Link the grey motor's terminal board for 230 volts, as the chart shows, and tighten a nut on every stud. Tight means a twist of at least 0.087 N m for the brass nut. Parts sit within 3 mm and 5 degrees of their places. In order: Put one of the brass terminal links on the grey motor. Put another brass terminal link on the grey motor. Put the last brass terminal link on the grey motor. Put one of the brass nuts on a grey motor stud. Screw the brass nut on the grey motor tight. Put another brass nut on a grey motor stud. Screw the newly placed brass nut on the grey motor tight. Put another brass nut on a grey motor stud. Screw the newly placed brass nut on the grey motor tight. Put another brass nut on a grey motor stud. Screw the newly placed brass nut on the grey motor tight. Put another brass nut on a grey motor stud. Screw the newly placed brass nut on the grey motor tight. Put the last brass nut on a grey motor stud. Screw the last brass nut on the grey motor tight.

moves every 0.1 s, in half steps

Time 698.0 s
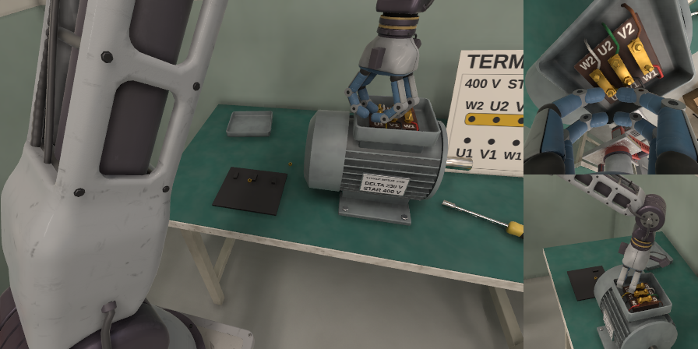C542 R551576370493599487564494423014t519485632i518515632m482511630r482488630e492483316

R500490500t499501499m500502500
R500488500i500499499r500499500
R500486500i500499500m500501501r500499501
R500488500i500499500
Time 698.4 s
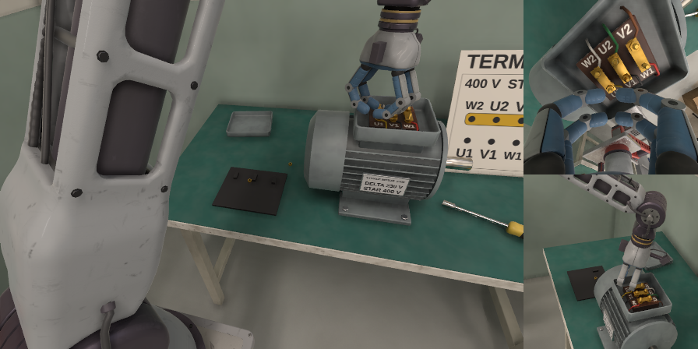C542 R551573370493599487564494423012t518486631i518514631m482513630r482487630e491482315

hold
hold
hold
R500494500500496500500t500498500i500502500m500502500r500498500
R499488502500492500500
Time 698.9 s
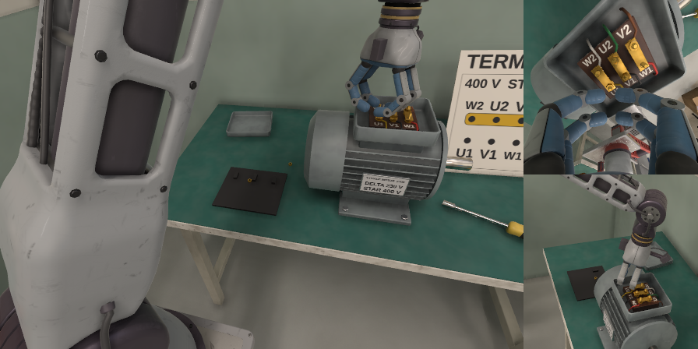C542 R551572370493599487565494424012t518486631i518514631m482514631r482487631e491482315

R496480503500488500500
R493476501500484500500r500499500
R485472503502478501500
R476472507502474501500
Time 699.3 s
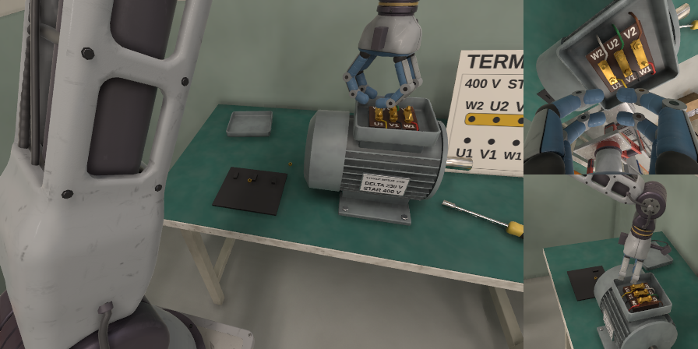C542 R549567371495599487574495432015t518484631i518516631m482515631r482485631e489481314

R463480510503470499500
R453488511503468499500
R448494513503466499500
R447500515502464501500
